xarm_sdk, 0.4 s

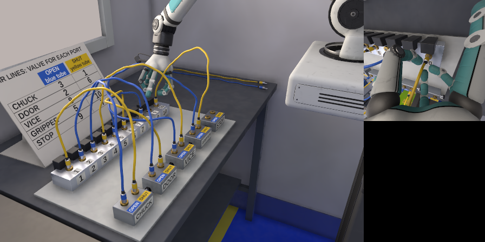R 677 -39 951, 1 32 -95, -80 -57 -20, 21, tips 0 -19 133, 109 -35 132, 11 14 132, -11 15 132, -111 -36 131. Base. Camera 54 900 1442, 42 -77 -47, -88 -47 -1
arm.set_servo_cartesian([677.4, -38.7, 951.3, -168.3, 14.4, -51.7])
arm.set_gripper_position(114)
arm.move_thumb(0.0, -19.0, 132.5)
arm.move_index(109.5, -35.4, 131.7)
arm.move_middle(10.5, 14.4, 132.4)
arm.move_ring(-11.2, 15.4, 132.4)
arm.move_little(-111.2, -36.0, 130.5)
base.move(0.0, 0.0, 0.0)

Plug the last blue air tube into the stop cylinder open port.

arm.set_servo_cartesian([677.8, -38.9, 954.9, -168.3, 14.4, -51.7])
arm.set_gripper_position(116)
arm.move_thumb(0.0, -19.6, 132.6)
arm.move_index(112.4, -36.7, 129.5)
arm.move_middle(10.6, 14.5, 132.1)
arm.move_ring(-11.4, 15.6, 132.2)
arm.move_little(-111.9, -36.2, 130.3)
